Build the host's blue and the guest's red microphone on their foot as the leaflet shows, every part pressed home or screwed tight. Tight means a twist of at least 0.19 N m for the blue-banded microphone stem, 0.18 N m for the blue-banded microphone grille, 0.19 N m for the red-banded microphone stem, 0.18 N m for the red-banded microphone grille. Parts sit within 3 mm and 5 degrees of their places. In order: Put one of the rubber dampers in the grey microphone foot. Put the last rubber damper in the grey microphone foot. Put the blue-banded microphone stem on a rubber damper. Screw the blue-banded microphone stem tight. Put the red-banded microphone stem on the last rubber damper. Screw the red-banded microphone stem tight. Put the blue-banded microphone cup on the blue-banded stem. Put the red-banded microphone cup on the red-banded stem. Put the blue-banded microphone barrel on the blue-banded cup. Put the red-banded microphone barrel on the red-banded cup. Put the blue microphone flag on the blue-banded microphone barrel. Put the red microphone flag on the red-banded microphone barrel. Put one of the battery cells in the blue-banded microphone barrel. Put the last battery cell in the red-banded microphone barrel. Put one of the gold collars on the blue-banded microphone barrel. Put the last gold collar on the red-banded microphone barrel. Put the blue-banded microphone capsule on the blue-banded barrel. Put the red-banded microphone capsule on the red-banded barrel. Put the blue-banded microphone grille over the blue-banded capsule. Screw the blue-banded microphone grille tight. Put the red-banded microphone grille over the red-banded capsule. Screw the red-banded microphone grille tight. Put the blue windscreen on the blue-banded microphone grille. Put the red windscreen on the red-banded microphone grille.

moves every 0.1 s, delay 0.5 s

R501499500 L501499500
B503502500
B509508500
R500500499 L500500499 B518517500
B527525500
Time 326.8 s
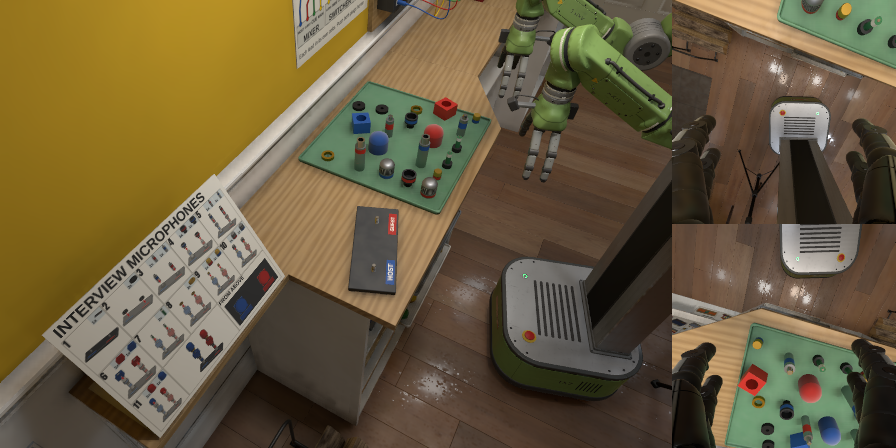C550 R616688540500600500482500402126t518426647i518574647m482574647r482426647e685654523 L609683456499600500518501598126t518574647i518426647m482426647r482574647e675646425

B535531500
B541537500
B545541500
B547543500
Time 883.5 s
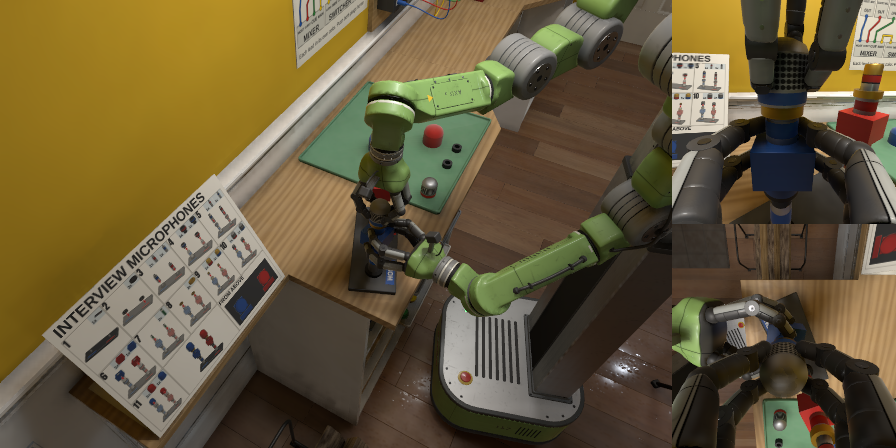C550 R520684411500600500411500545021t519482646i518518646m482515645r482484646e586627452 L522701412421499561561500579022t519516647i518478647m482468646r482530646e635662392

R501498499500504501500
R501498499500504500500
hold
hold
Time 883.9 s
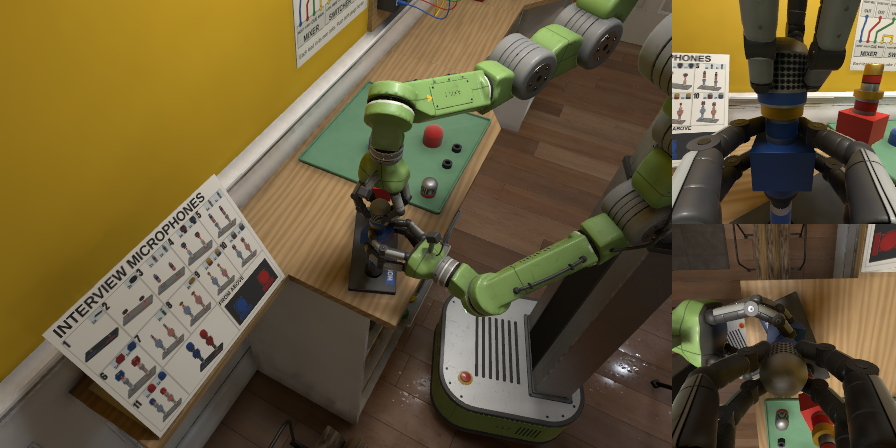C550 R520684411501600500412500548021t519482646i518518646m482515645r482484646e586627452 L522701412421499561561500579022t519516647i518478647m482468646r482530646e635662392

hold
hold
hold
hold
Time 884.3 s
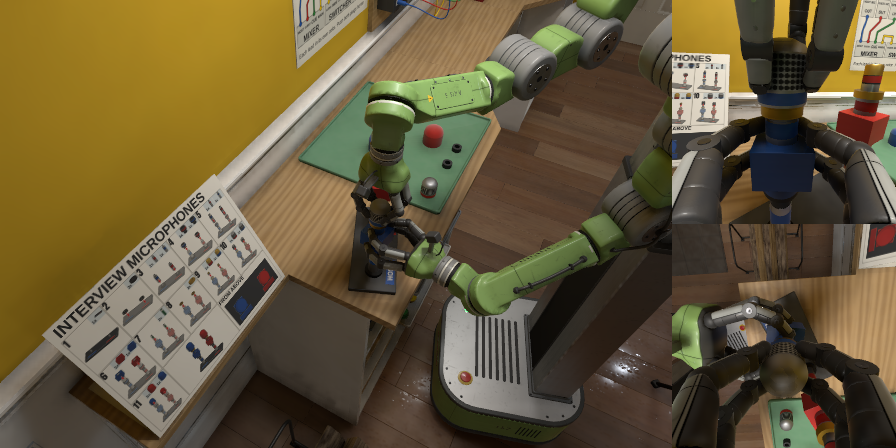C550 R520684411501600500414500552021t519482646i518518646m482515645r482485646e586627452 L522701412421499561561500579022t518516647i518478647m482468646r482530646e635662392

hold
Ri501473487m501474487r501527486
Ri501473487m501474487r501527486 L502498499
Ri501473487m501474487r501527486
Ri501473487m501474487r501527486
Ri501473487m501474487r501527486
Ri501473487m501474487r501527486
R501498499500503501500i501473487m501474487r501527486 Lt500478490
R501498500500504501500i501473487m501474487r501527486
R502498500500504500500i501473487m501474487r501527486
R502498500500505500500i501473487m501474487r501527486
R502498500500505500500i501473487m501474487r501527486
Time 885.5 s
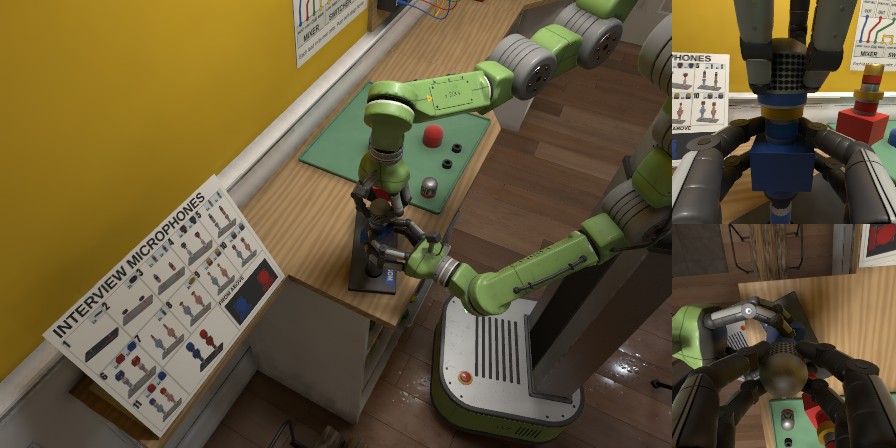C550 R520684411501600500415500552021t519482646i518518645m482515645r482484646e586627452 L522701412421499561561500579022t518516647i518478647m482468646r482530646e635662392

R502498500500505500500i501473487m501474487r501527486
R501498500500505500500i501473487m501474487r501527486
R501498500500505500500i502473487m502474487r501527486
R502498500500504501500i502473487m502474487r502527486
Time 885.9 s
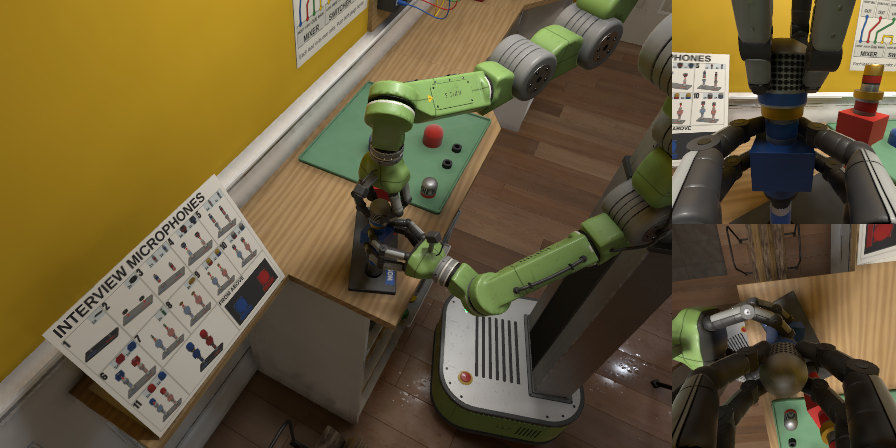C550 R520684411500600500417500556021t519482646i518518645m482515645r482485646e586628452 L522701412421499561561500579022t518516647i518479647m482468646r482530646e635662392

R502498500500504501500i502473487m502474487r502527486
R501498500500503500500i502473487m502474487r502527486
Ri502473487m502474487r502527486
Ri502473487m502474487r502527486
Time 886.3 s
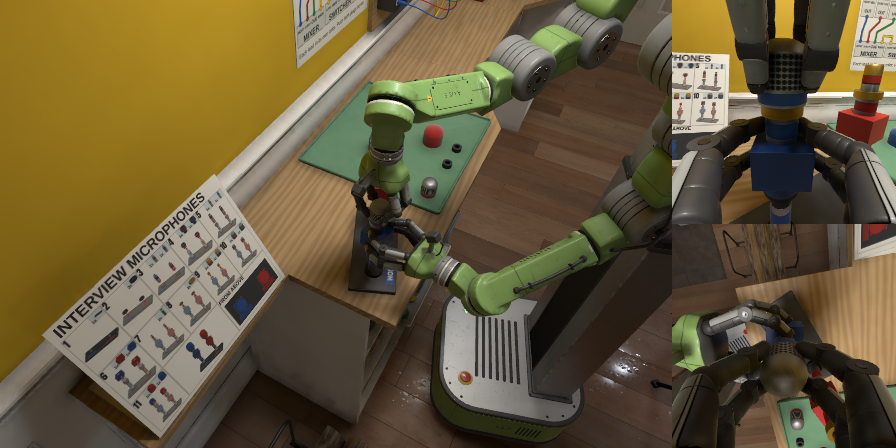C550 R520684411501600500421500561021t519482646i518518645m482515645r482485646e586628452 L522701412421499561561500579022t518516647i518478647m482468646r482530646e635662392

Ri502473487m502474487r502527486
Ri502473487m502474487r502527486
Ri502473487m502474487r502527486
Ri502473487m502474487r502527486
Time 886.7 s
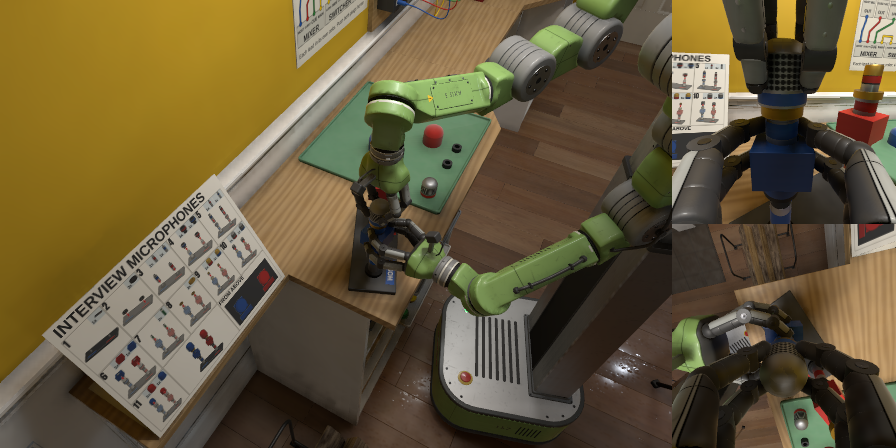C550 R520684411500600500422500563021t519482646i518518645m482515645r482485646e586628452 L522701412421499561561500579022t518516647i518478647m482468646r482530646e635662392

Ri502473487m502474487r502527486
Ri502473487m502474487r502527486
Ri502473487m502474487r502527486
Ri502473487m502474487r502527486
Ri502473487m502474487r502527486
Rt499514495i501479492m501480492r501521491
Rt500505499i501493498m501493498r501507498 Lt500478491i500531485
Rt500499500i500501500m500501500r500499500
Rt500499500i500501500r500499500
Rt500499499i500502499m500501499r500499499
Rt500498499m500501499r500499499
Rt500495500i500505500m500507500r500493500
Rt499489500i500512500m500513500r500486500
Rt499492501i500511501m500513501r500485500
Ri500506500m500507500r500492500
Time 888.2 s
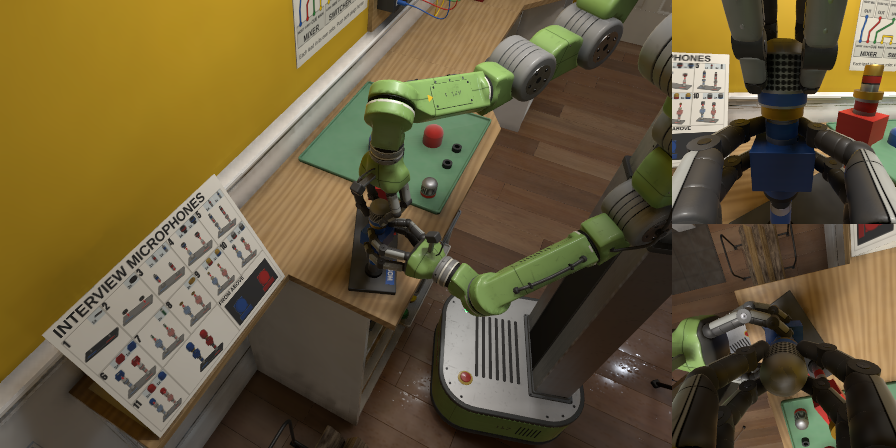C550 R520683411500600500423500563026t519479647i518521646m482518646r482482646e586628452 L522701412421499561561500579022t518516647i518479647m482468646r482530646e635662392

Ri500501500r500498500
R502499501i500499501
Rm500500501r500502501
hold
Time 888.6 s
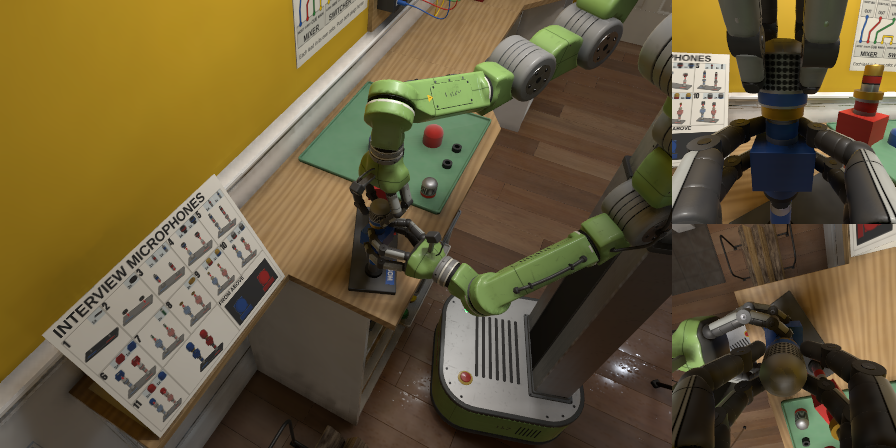C550 R520683411500600500423500564041t519471646i518528646m482527646r482473646e586628452 L522701412421499561561500579022t518516648i518479647m482468646r482530646e635662392

hold
hold
hold
hold
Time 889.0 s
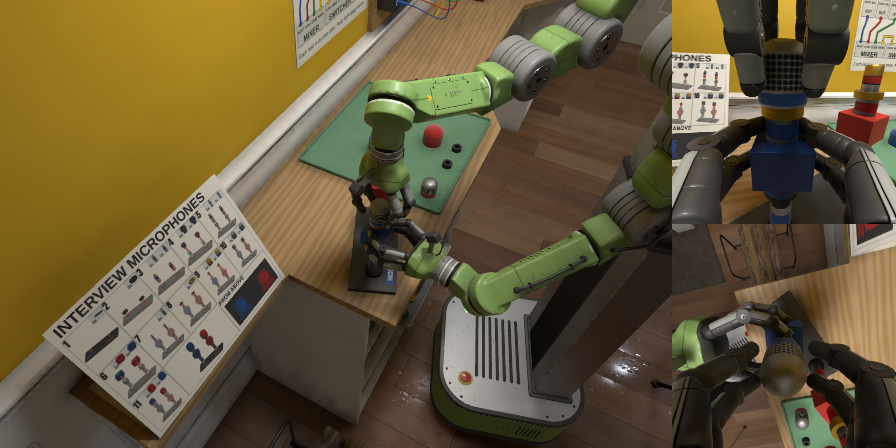C550 R520683411500600500423500564046t518469647i518531647m482531647r482469647e586628452 L522701412421499561561500579022t518517648i518479647m482468646r482530646e635662392

R502500501
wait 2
R502499500
hold
Lt500511500i500492501m500520495r500482496
Lt500510499i500491501
L502498500t500508498i500491501r500482495
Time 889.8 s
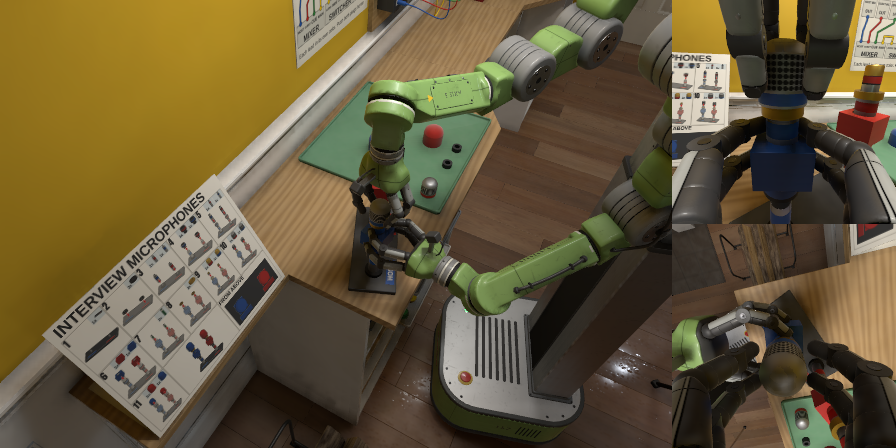C550 R521683411500600500423500564046t518469647i518531647m482531647r482469647e586628453 L522701412420499561561500580022t518517648i518479647m482468646r482530646e635662392

Lt500511499i500491501
Lt500514500i500492500
Lt500513501i500492499m500513497r500487497
Li500493499
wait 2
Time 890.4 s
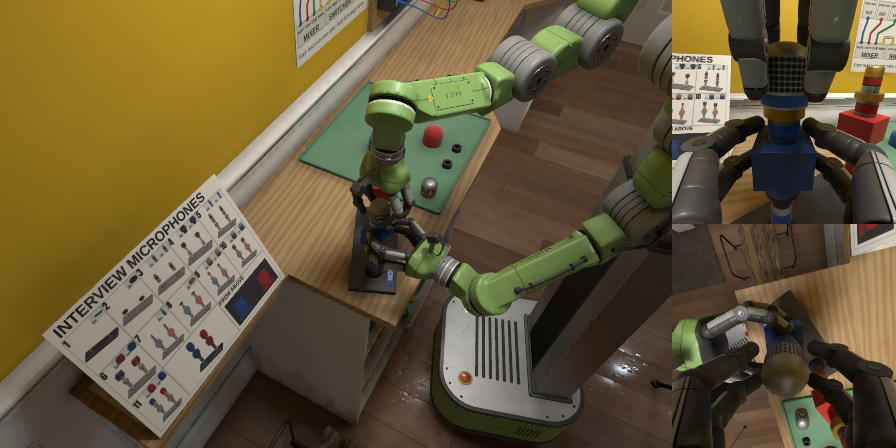C550 R521683411500600500423500564046t518469647i518531647m482531647r482469647e586628452 L522700411420499560560500580039t518526646i518471647m482468646r482531646e635662392

hold
hold
hold
hold
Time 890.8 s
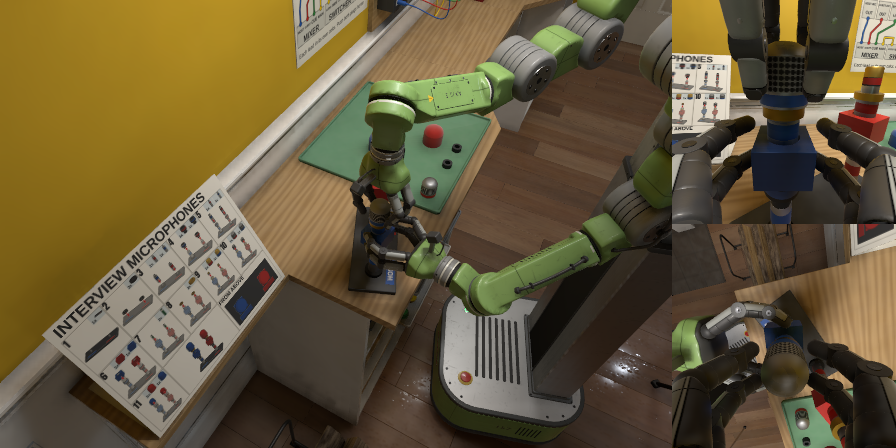C550 R521683411500600500423500564046t518469647i518531647m482531647r482469647e586628453 L522700411420499560560500580062t518540647i518462647m482468646r482531646e635662392

L501500502
hold
hold
hold
L501499501500503500500
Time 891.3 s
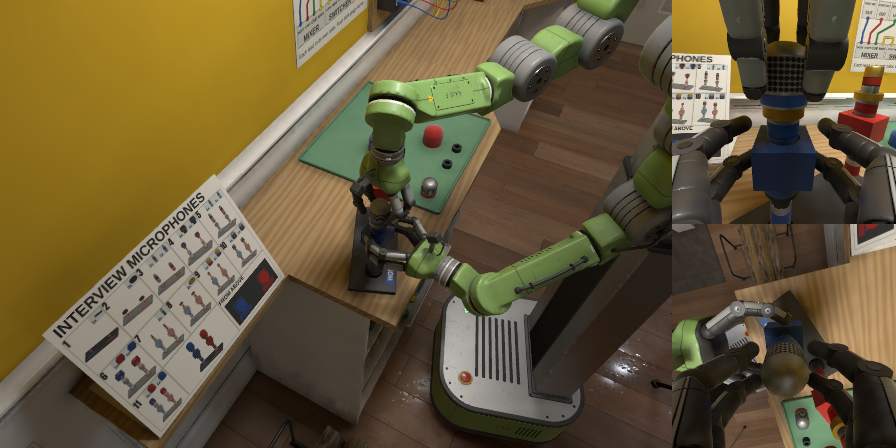C550 R521683411500600500423500564046t518469647i518531647m482531647r482469647e586628453 L522700411420499560560500580063t518540647i518461647m482468646r482531646e635662392

L501499501500506500500
L500499500500509500500i500498500
L499499499500512500500
L499499499500514500500
